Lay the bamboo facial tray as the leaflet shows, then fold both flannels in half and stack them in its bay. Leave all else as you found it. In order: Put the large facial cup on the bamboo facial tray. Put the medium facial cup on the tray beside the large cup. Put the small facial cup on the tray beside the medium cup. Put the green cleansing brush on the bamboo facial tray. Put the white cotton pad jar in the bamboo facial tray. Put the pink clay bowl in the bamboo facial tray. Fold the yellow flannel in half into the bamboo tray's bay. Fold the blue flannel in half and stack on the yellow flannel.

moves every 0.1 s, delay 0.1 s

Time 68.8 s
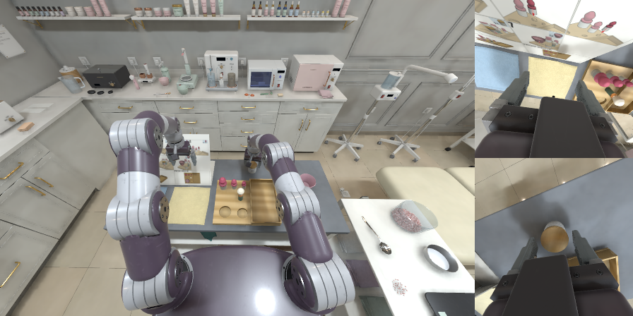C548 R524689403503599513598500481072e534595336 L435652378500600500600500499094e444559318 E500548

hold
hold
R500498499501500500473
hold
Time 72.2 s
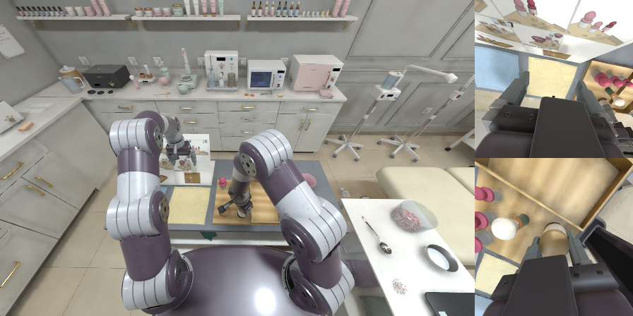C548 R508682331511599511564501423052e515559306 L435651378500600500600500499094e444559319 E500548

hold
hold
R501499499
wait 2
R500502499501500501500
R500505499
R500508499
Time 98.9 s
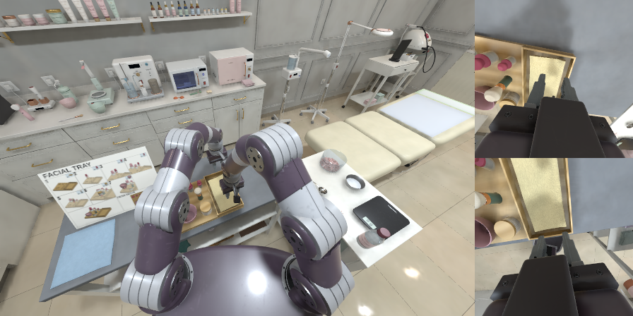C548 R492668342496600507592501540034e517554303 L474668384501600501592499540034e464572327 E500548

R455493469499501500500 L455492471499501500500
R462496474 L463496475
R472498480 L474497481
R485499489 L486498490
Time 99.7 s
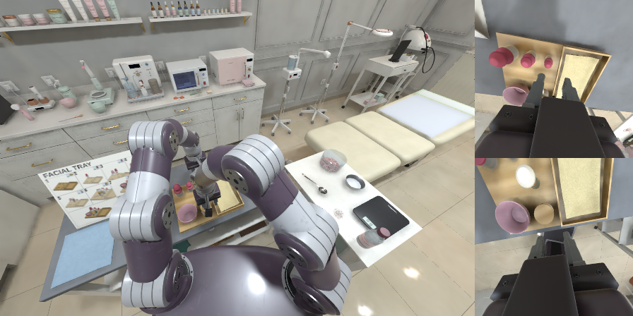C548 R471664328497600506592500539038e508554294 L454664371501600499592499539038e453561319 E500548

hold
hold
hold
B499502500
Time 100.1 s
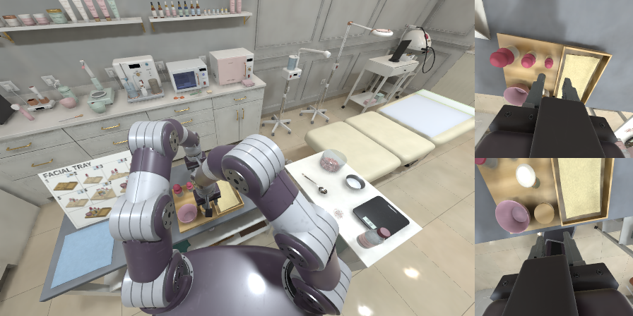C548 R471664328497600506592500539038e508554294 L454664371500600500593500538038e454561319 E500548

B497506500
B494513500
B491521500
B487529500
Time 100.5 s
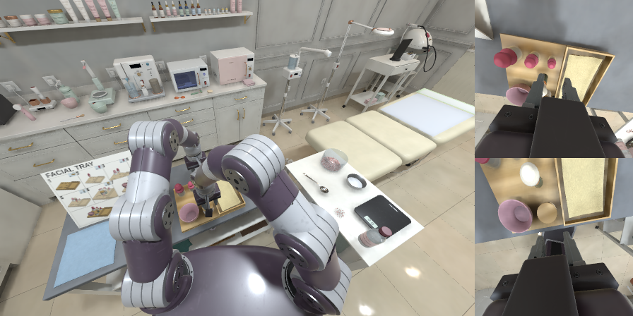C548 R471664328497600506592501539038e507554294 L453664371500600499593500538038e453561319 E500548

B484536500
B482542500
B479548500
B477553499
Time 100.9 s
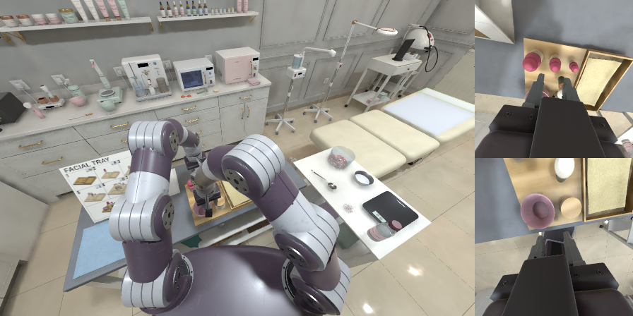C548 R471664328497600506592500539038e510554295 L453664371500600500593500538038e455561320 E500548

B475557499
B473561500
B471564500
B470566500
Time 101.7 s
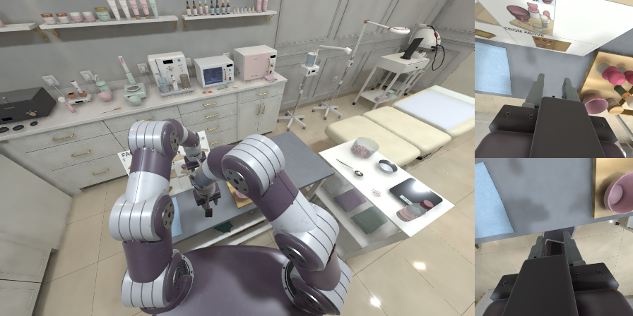C548 R471664328497600506592500539038e511554296 L454664371500600500593500538038e457561321 E500548

B472564500
B473561500
B474558499
B476553499
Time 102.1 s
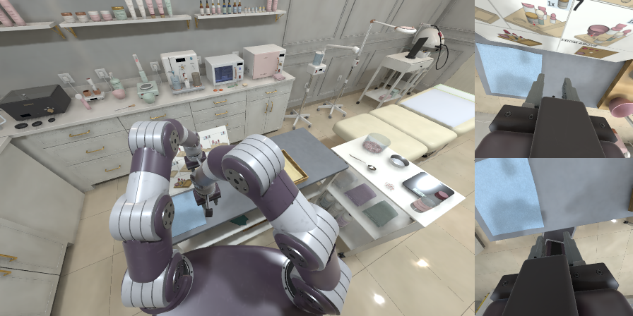C548 R472664328497600506592500539038e511554296 L454664371500600500593500538038e457561321 E500548

B478548500
B481542500
B484536500
B487530500
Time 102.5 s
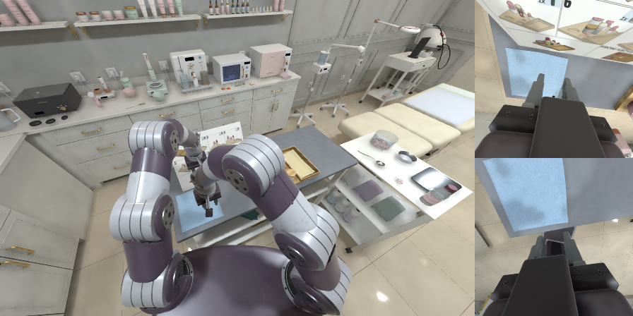C548 R472664328497600506592500539038e511554296 L454664371501600500593500538038e457561320 E500548

B490523500
B494515500
B497507500
hold
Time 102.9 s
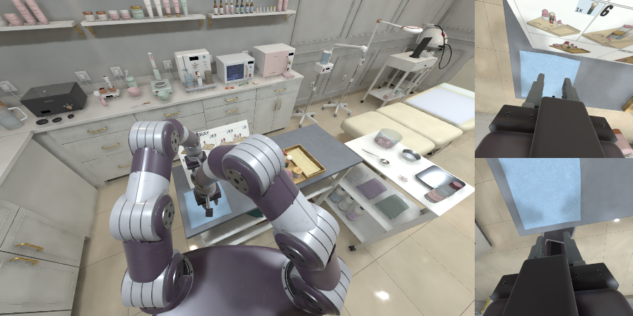C548 R472664328497600506592500539038e509554295 L455664371501600500593500538038e455561320 E500548

hold
hold
hold
R498512498 L498511498501500500500
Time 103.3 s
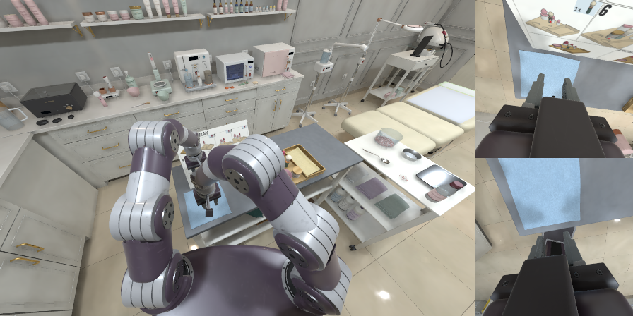C548 R471664328497600506592500539038e507554294 L454664371500600499593500538038e453561319 E500548

R498526498 L499524498502500501500
R498539498 L498537497503500502500
R497546498 L498544497504500502500
R497550497 L497548497504500501500
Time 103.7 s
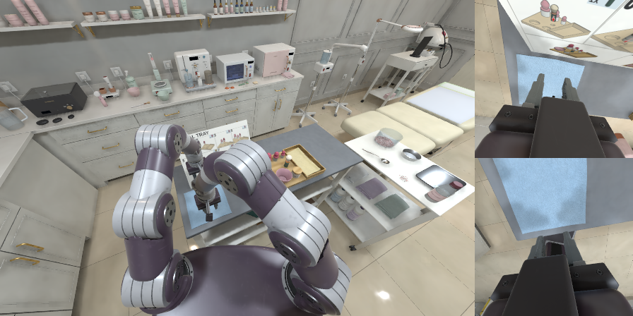C548 R470676328498600506592500539038e503559298 L453676371499600502593500538038e454566322 E500548

R497548498 L498547497504500501500
R499540498 L499539497
R500531498 L500530498
R501521499 L501521499
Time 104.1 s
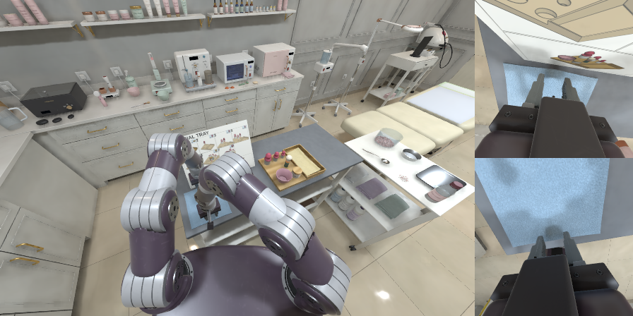C548 R470695327498600506592500539038e496574303 L452694370498600506593500538038e454577328 E500548

R501514499 L501513499
R501507499 L501506498
hold
hold
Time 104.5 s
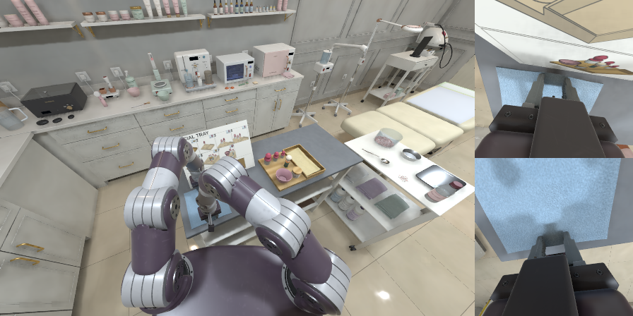C548 R469699328497600506592500539038e494579305 L452699370498600507593500538038e453582330 E500548

R501502499
R501502499500501500490 L501503498500500500490
R501502499500501500490 L501502498500500500490
R501502498500500500490 L501502498500500500490
R501502499500500500490 L501502498500500500490
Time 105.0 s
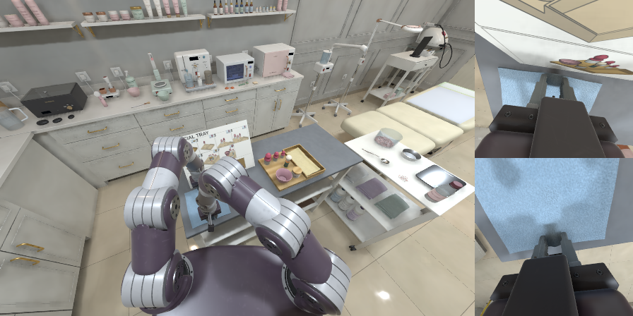C548 R469699328497600507592500538029e494579305 L452699371497600507593500538029e453582331 E500548

R501502499500500500490 L501502499500500500490
R501502499500500500490
R502502498500500500490 L501502498500500500494
R502502499500500500491 L501502499500500500495
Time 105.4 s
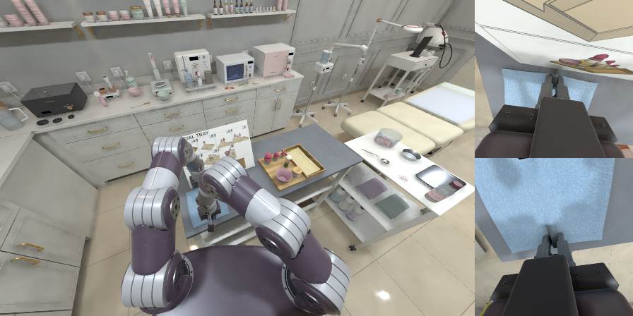C548 R469699328497600507592500538018e494579305 L452699370497600507593500538011e453582331 E500548

R502502499500500500495
R502502499500500500495
hold
hold
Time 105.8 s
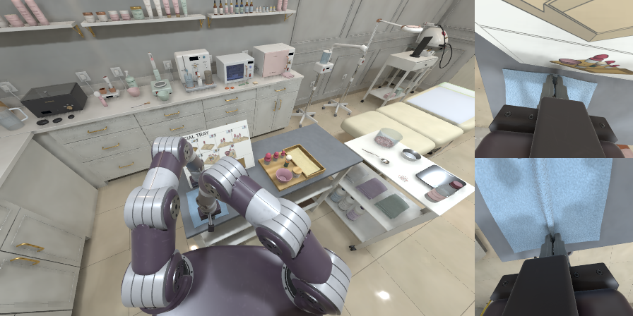C548 R469699328497600507592500538007e494579305 L452699370498600507593500538008e453582331 E500548

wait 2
R501491499 L500491499
R500479499 L499480499
R499466499 L500465499
R500456498501500500500 L501455498
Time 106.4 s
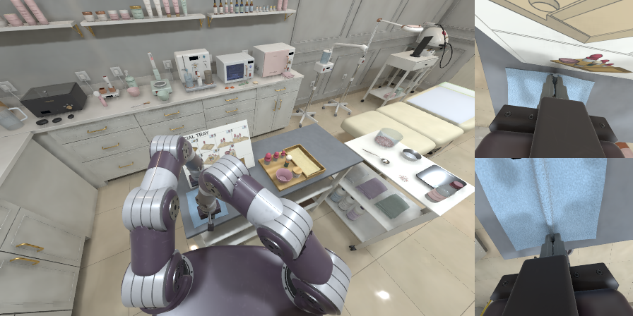C548 R469695327497600507592500538006e495575303 L452695370498600507593500538007e453579328 E500548

R503448500 L504447500500499500500
R506444503501499500500 L506444503
R510443507502499500500 L510444507
R515444510502499500500 L514445509499499501500
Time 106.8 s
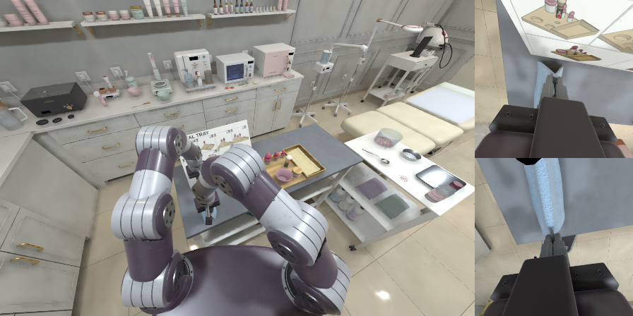C548 R469675328496600508592501539006e503561298 L452675371498600507592499539007e454565321 E500548

R518445512502499499500 L516446511
R519447513502500499500 L517449511499499500500
R516456511502500500500 L515457510
R512467508 L512468507
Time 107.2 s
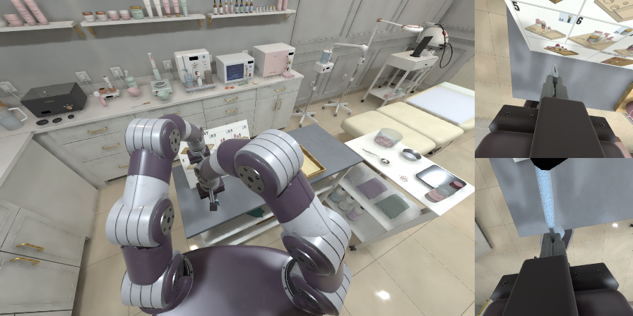C548 R476653333495599512592500540006e515548291 L458653375497600507592500540007e457556314 E500548

R507482504 L507482503
L502493501
hold
L500499499
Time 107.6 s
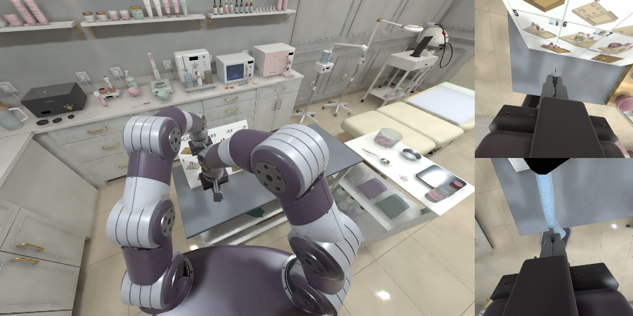C548 R479644335495599512592500540006e519544289 L461645377497600506592500540007e458554313 E500548

hold
hold
hold
B501498500
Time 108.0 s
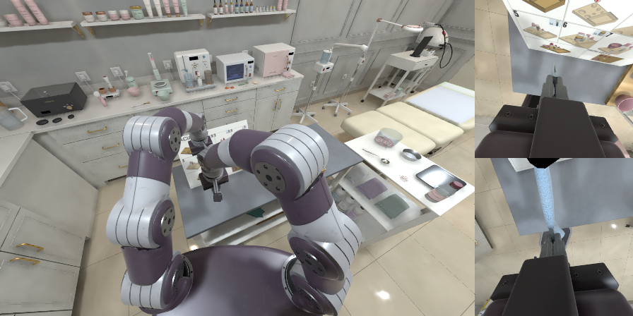C548 R479644335495599512592500540006e519544289 L461645377497600506592500540007e458554313 E500548

B503493500
B507485500
B510478500
B514470500
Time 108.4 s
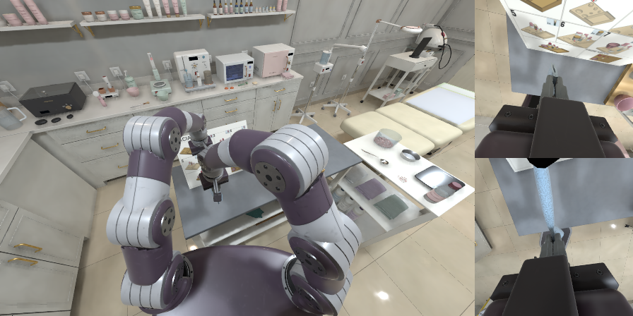C548 R479644336495599512592499540006e521544289 L462645377498600506592500540007e459554314 E500548

B517463500
B520457500
B522452500
B525447500
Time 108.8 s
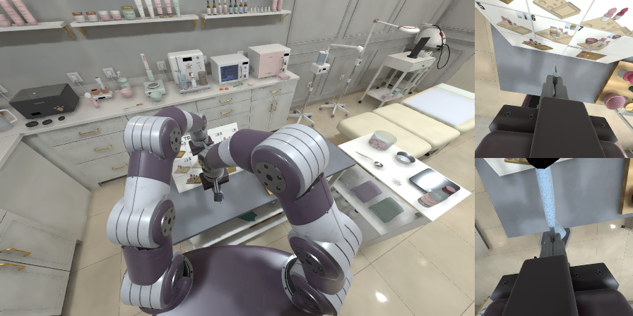C548 R479644335495599512592500540006e520544289 L462645377497600506592500540007e459554313 E500548

B527442500
B528438500
B530435500
B531433500
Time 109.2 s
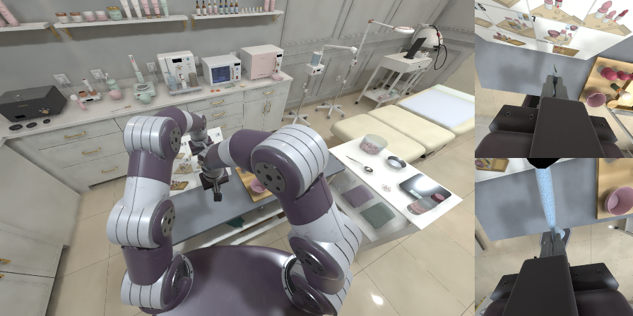C548 R479644335495599512592500540006e520544289 L462645377497600506592500540007e458554313 E500548

B531433500
B531433501
B530434501
B530435500
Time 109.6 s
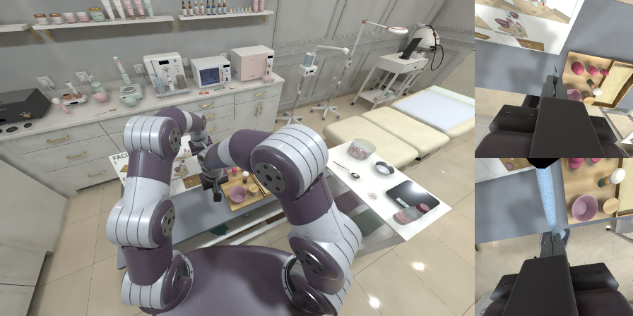C548 R479644335495599512592500540006e519544289 L461645377497600506592500540007e457554313 E500548

B529437500
R501499499 B527441500
B525445500
B523451500
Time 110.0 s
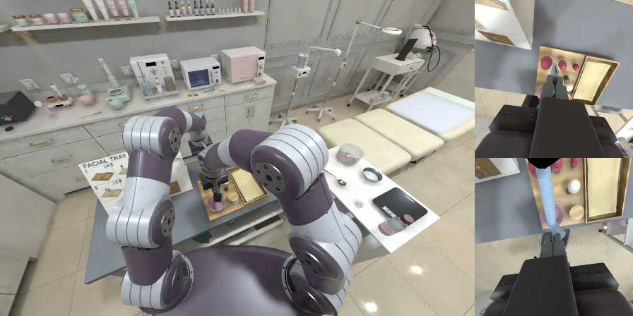C548 R478644335495599512592500540006e519544288 L461645377497600506592500540007e457554313 E500548

B520456500
B517462500
B515468500
B512476500
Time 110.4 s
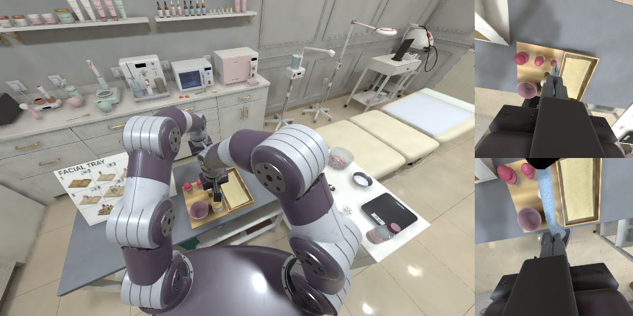C548 R478644335495599512592500540006e519544288 L461645377497600506592500540007e457554312 E500548

B508483500
B504491500
hold
L498499498
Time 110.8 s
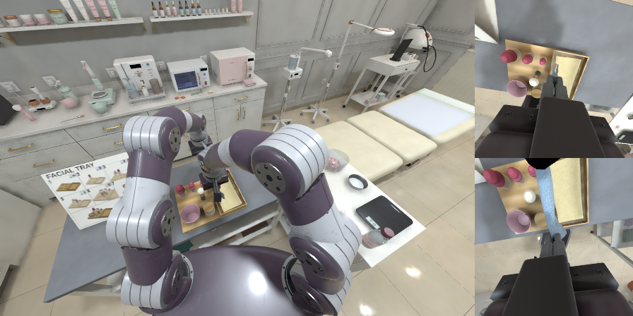C548 R478644335495599512592500540006e518544288 L461645376497600506592500540007e457554312 E500548

hold
hold
hold
hold
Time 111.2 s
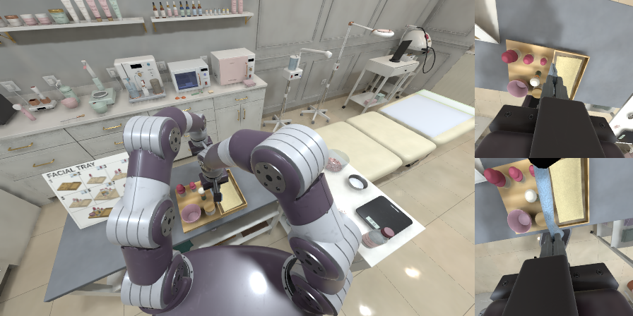C548 R479644335495599512592499540006e520544289 L461645377497600506592500540007e458554313 E500548

hold
hold
hold
hold
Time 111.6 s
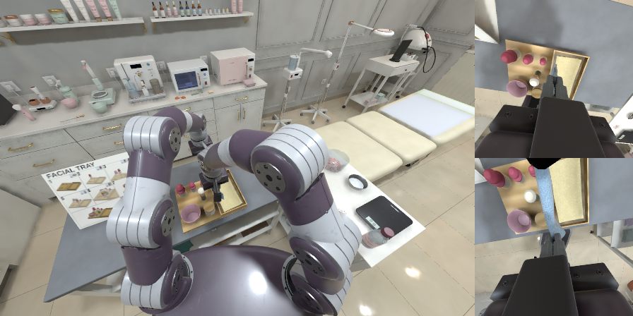C548 R479644335495599512592500540006e519544289 L461645377497600506592500540007e458554313 E500548

R502512500499500500500 L502512500499500500500
R503526500498500499500 L503526500498500499500
R504540501497500499500 L503539501497500498500
R505546502497500499500 L503545502497500498500
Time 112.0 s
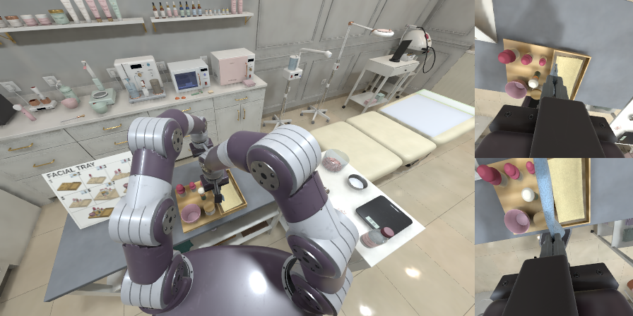C548 R479650336496599511592500540006e517546292 L462650377498600504592500540007e458557316 E500548

R506546502498500499500 L505546501497500499500
R509540502499500499500 L508540502
R515530504 L515530504500500499500
R522522508 L522522507
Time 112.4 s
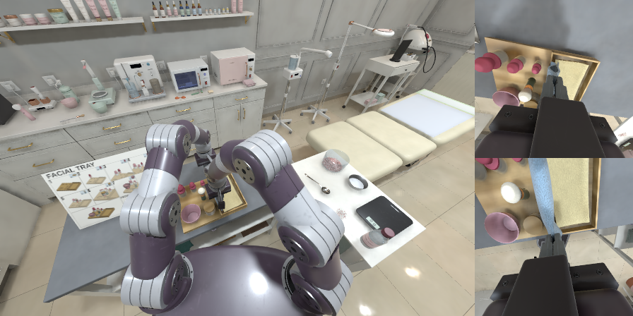C548 R481666336498600507592500540006e512556300 L463667378499600500592501540007e459568324 E500548

R527519510 L527518510
R528518511 L527518511
R526519510 L526519511
R523521509 L524521510
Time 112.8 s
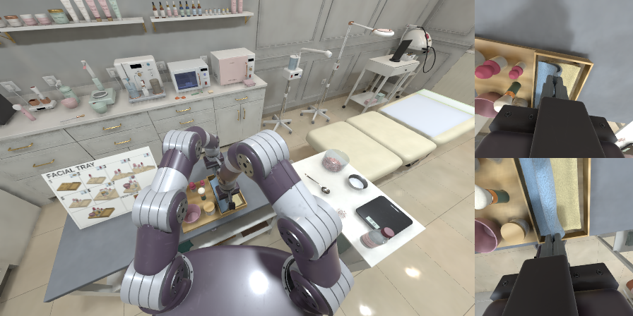C548 R490676340497600506592500540006e514560307 L472676382500600500592500540007e464577329 E500548

R520522508 L520522508
R518522507 L517522506
R514518505 L514518505
R510514504 L511514503
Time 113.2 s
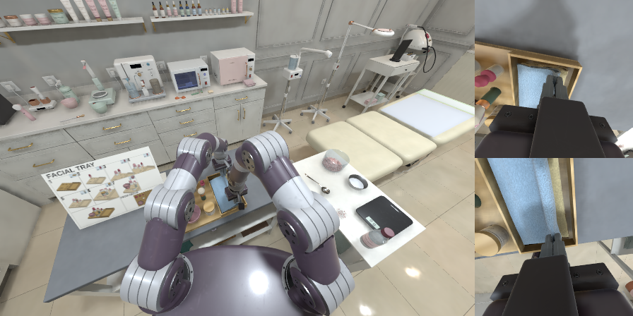C548 R500687344497600506592500540006e516567314 L482687386500600500592500540007e470587332 E500548

R506508501 L506508501
hold
hold
R500499499
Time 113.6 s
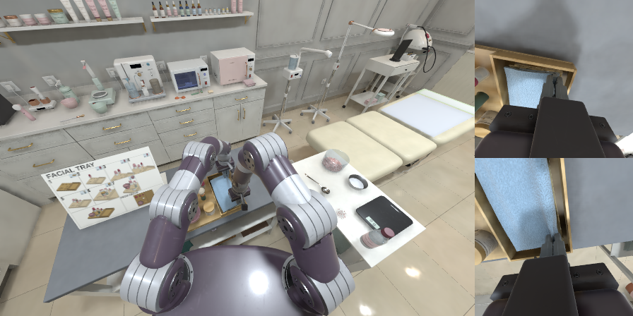C548 R502691345497600507592500540006e517570316 L485691387500600500592500540007e471591333 E500548

hold
hold
L500499500
hold
L499499499
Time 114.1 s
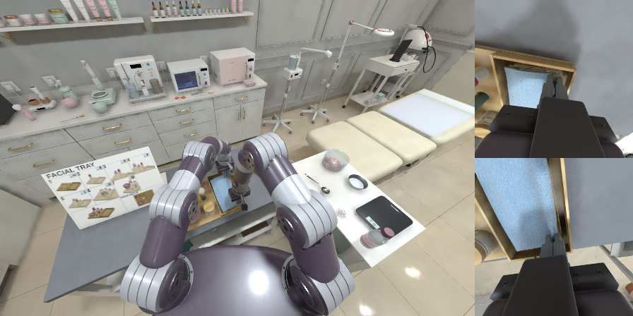C548 R503691345497600507592500540006e517570316 L484691387500600500592500540007e471591334 E500548

hold
R500500500
hold
R500499499500500500510 L501499499500500501509
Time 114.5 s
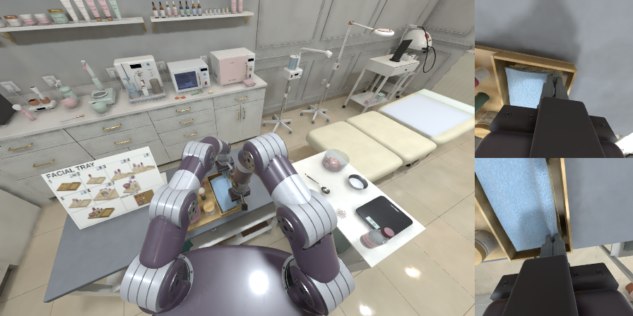C548 R502691345497600507592500540006e517570316 L484691387500600500592500540007e471591334 E500548

R500499499
R501492499499499500500 L501493499
R501480499 L501481499
R500468497501500501510 L500467496501500500509
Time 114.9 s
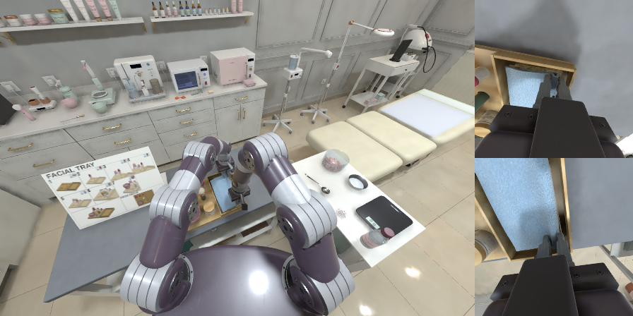C548 R503690345497600506592500540016e518569316 L484690387500600500592500540016e471591333 E500548

R499460491 L499459491502500501500
R497453486502500501516 L498453485503500502516
R497448482503500501500 L498448481505500503500
R497451481503500501508 L497449482505500503509
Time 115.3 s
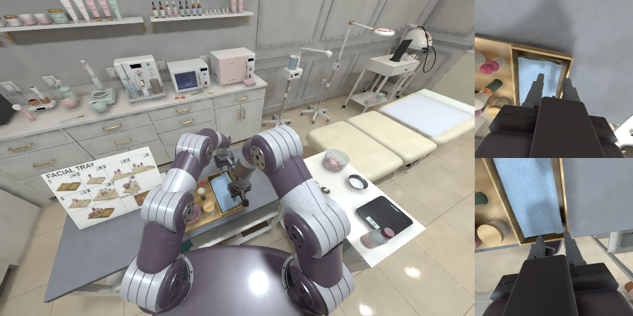C548 R502677343496600507592500540040e521557307 L484678385499600503592500540039e471577328 E500548

R497460484503500501500 L497458485504500502500
R498474490 L498473490
R500489496 L500489495500500501500
L500498499
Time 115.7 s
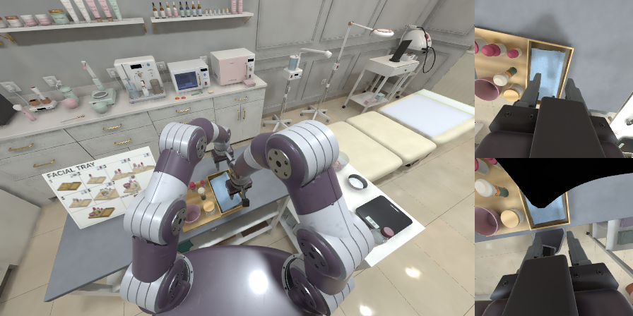C548 R501658338495599513591500540050e526545295 L483658379496599510592500540050e469562319 E500548

L500500500
hold
hold
hold
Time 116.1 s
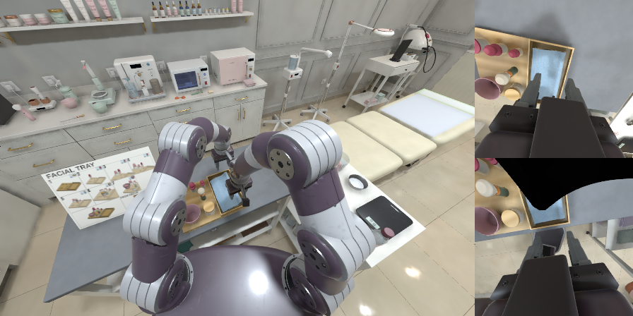C548 R501658337495599512591500540050e526545293 L483658378495599509592501540050e470562317 E500548

R499498497 L500498498
hold
L500499498
hold
